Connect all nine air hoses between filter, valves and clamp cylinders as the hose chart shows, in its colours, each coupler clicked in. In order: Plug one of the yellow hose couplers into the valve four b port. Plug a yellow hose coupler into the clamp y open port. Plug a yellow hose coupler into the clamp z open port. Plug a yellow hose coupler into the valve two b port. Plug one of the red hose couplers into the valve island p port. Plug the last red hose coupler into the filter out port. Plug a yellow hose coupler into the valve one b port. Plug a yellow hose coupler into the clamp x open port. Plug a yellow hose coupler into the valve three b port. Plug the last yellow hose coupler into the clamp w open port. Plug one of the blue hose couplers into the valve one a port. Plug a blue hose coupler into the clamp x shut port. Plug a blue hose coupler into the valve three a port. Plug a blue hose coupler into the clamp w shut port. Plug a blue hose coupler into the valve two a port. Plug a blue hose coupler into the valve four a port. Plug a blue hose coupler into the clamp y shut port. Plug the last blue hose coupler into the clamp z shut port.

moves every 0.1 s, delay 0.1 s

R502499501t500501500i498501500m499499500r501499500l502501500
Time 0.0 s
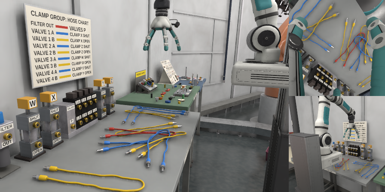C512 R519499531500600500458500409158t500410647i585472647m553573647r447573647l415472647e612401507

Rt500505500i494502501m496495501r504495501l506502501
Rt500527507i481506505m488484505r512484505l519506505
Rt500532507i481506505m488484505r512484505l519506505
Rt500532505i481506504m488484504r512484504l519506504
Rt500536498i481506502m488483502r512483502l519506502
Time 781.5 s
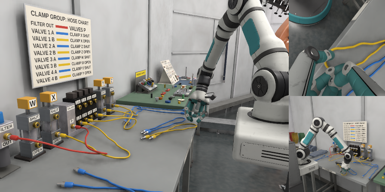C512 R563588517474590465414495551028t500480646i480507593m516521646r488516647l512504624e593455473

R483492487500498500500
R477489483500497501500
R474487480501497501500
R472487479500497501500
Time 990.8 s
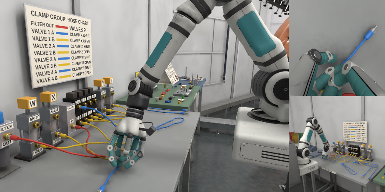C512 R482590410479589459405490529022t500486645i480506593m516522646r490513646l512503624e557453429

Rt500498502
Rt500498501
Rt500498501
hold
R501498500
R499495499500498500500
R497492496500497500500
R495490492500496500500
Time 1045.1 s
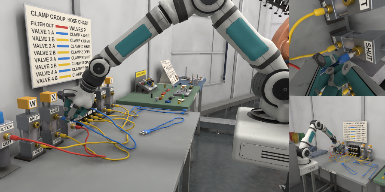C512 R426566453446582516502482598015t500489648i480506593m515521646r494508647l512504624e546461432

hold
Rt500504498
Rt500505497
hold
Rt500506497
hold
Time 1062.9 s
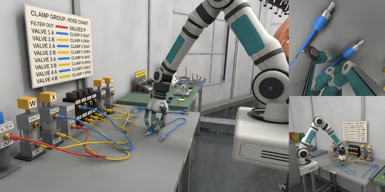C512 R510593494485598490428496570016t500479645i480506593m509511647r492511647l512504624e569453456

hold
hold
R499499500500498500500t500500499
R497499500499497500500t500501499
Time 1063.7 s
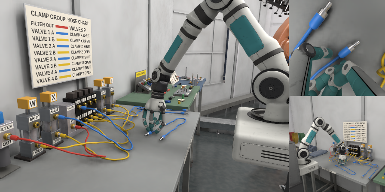C512 R508593494485598487424497565020t500474645i480506593m509511647r492511647l512504624e567454457

R495500494t500499501
R495500494
R496500494
R497500495
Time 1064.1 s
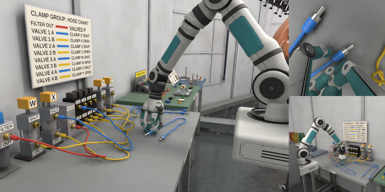C512 R505593491485598486423497564021t500472646i480506593m509511647r492511647l512504624e566455457

R497499495
R497499496t500499500r499501500
hold
hold
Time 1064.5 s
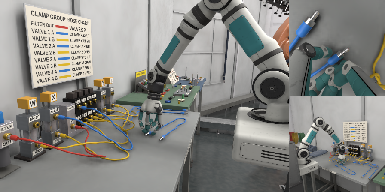C512 R503593489485598486424497564022t500471646i480506593m509511647r491512647l512504624e565455456

hold
Rt500507505
Rt500508504
Rt500508503
R500502500t500510501r500499500
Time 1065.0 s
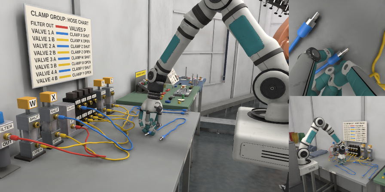C512 R504592489485598486423498564018t500478651i480506593m509511647r491512647l512504624e565455456

Rt500511500
Rt500515497
Rt500526486r501500500
Rt500519490r502498499
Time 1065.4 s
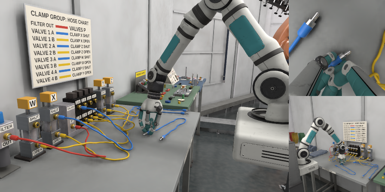C512 R504592489485598486423498564013t500489650i480506593m509513647r491515648l512504624e565455456

Rt500508495m499497499r502495497
Rt500497500m499491497r502487494
Rt500488503m499487495r503484493
Rt500485503m498485493
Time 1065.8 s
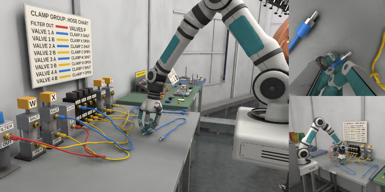C512 R503593490485598486424497564012t500487650i480506593m509511647r491512647l512504624e565455456

Rt500485503m498487494r502489494
hold
Rt500518492m499509503
Rt500521491r500499499
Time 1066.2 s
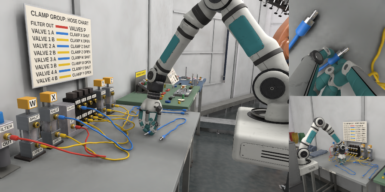C512 R503592490485598486424497564010t500478651i480506593m508504644r493504642l512503624e565455456

Rt500519492m500510504
Rt500511495m502508503r503493496
Rm504504502r504488493
R501499500t500507496m505500501r505487492
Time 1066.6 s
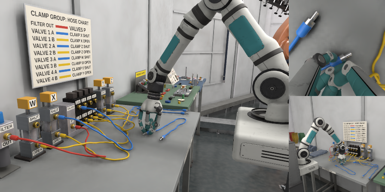C512 R503593489485598486423497564014t500488648i480506593m508517648r491510645l512503624e565455456

R501497500t500508496m501496499r506487492
R501495499t500509495m499495498
R502494499
R502494500
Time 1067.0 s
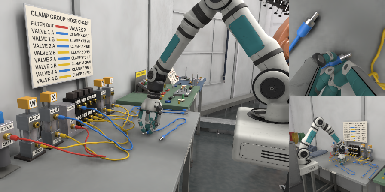C512 R504591489485598486423497564013t500487649i480506593m510514648r491508644l512503624e566454455

R501494501
R500494501
R500495500
hold
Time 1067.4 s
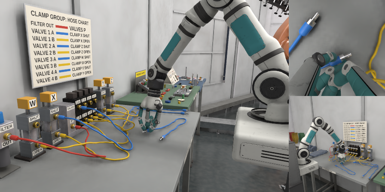C512 R503589489485598486424497564013t500487649i480506593m510514648r491508644l512503624e567453454

hold
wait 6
R502496501
R502493501
R501487502499501501500
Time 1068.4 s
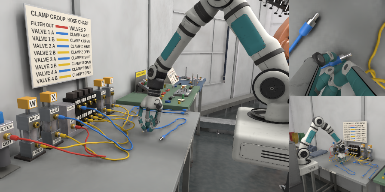C512 R504588490485598486424497564013t500487649i480506593m510514648r491508644l512503624e568453454

R500482504
R500480506499501501500
R500480507499502501500
R499480509500502501500
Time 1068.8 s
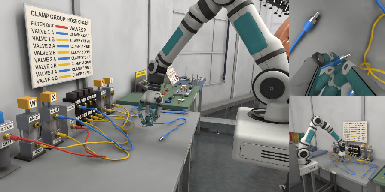C512 R503581491483598485425497566013t500487649i480506593m510514648r491508644l512503624e571450452

R498481510500503500500
R497482511500503500500
R496482512500503500500
R495483513500504500500
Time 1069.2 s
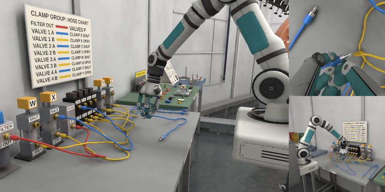C512 R502574495483597486427497568013t500487649i480506593m510514648r491508644l512503624e573449451

R495485513500505500500
R493487515500506500500
R492488516500506500500
R492489516500506500500
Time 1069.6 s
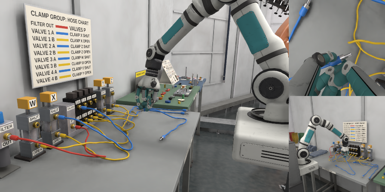C512 R499567502482597487433497574013t500487649i480506593m510514648r491508644l512503624e573450453

R492490516500507500500
R490491516500507500500
R489491515500507500500
R487493514501508500500
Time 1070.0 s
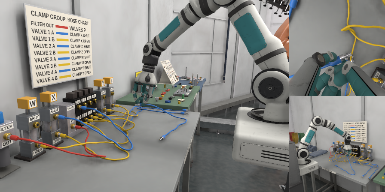C512 R494563510481597489441498581012t500487649i480506593m510514648r491508644l512503624e571452456

R484495512501508501500
R483496511500508501500
R482497511500509500500
R482497511500509500500
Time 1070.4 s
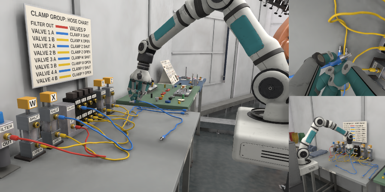C512 R488561515479597491451497587012t500487649i480506593m510514648r491508644l512503624e568454458

R482497510500509500500
R482497509500509501500
R482498507501509501500
R482499502501510500500
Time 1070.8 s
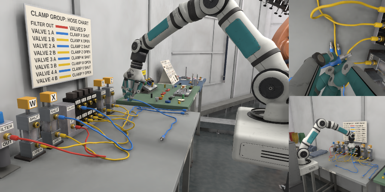C512 R478560520478597494465497594012t500487649i480506593m510514648r491508644l512503624e562459461

R481499496500510500500
R481500493500509501500
R481500492500509501500
R481500492500510500500
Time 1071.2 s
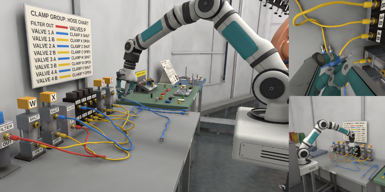C512 R469560518477597498479497598012t500487649i480506593m510514648r491508644l512503624e557462461

R481501491500510500500
R481501491500510500500
R482501491500509500500
R481500490500508500500
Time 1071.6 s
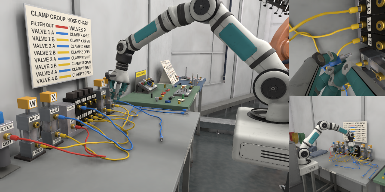C512 R460561515478598501494497600012t500487649i480506593m510514648r491508644l512503624e552465459

R482501490500508500500
R482502489500507499500
R483501490500506499500
R485502493500505499500
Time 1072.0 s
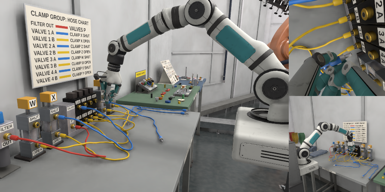C512 R452562510480598504505497600012t500487649i480506593m510514648r491508644l512503624e547469458

R488502496500503500500
R491502499
R493500502
R495500503
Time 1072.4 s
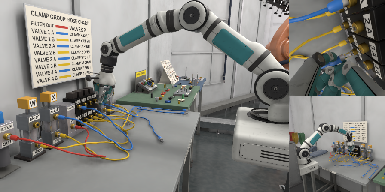C512 R446563509480598504509497600012t500487649i480506593m510514648r491508644l512503624e544473458

R497499502
hold
hold
hold
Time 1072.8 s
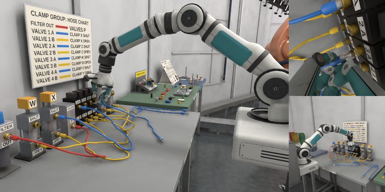C512 R445563510480598504509497600012t500487649i480506593m510514648r491508644l512503624e543474459

R500499500500501500500
R498499500
R498498501499501500500
R498498501
R499498501500501500500
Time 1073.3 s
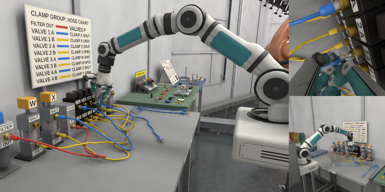C512 R444563510480598504510498599012t500487649i480506593m510514648r491509644l512503624e542475459

hold
hold
R501498500
R500498500
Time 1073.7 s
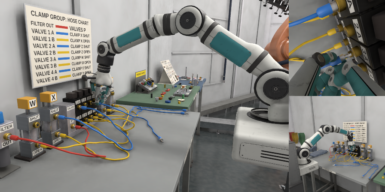C512 R443563510481598504511498599012t500487649i480506593m510514648r491509644l512503624e542475459

R499498500
R499498500
R499499500
R499499501
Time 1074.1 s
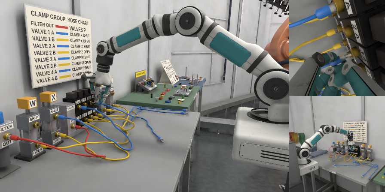C512 R442563510481598504511498599012t500487649i480506593m510514648r491509644l512503624e541476459

R499499501
hold
R499498501
hold
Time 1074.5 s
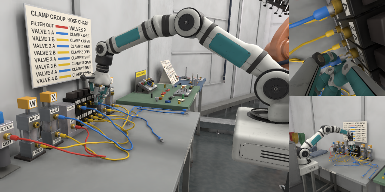C512 R442563510481598504511498599012t500487649i480506593m510514648r491509644l512503624e541477459

R500499500
hold
hold
R500499500t500511494m498495498
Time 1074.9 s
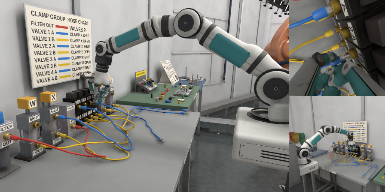C512 R441563510481598504511498599012t500487649i480506593m509514648r490508644l512503624e540477460

R499499501t500513493m498493497
R499499501t500514492m497491496
R499499501m497489495
Rm497487494
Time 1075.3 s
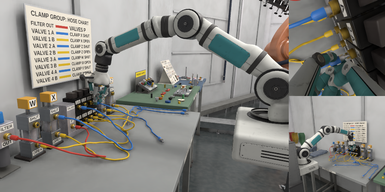C512 R441563511481598504511498599012t500487649i480506593m509514647r490508645l512503624e540478460

Rm497485494
hold
hold
Rt500487500m505507500r496507500
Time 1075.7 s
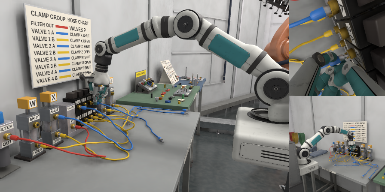C512 R440563511481598504511498599011t500487649i480506593m508513648r490508645l512503624e540478460

Rt500486501m505506500r497508500
Rt500485501r497508500
Rt500493499m505506499r496508501
Rt500504497m504504499r499503502
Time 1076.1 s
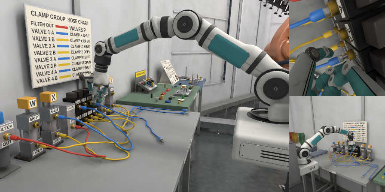C512 R440563511481598504511498599030t500472649i480506593m512518648r487515644l512503624e540479460

Rt500509496r500501502
Rr502499502
Rt500504499
Rt500500501m502502501
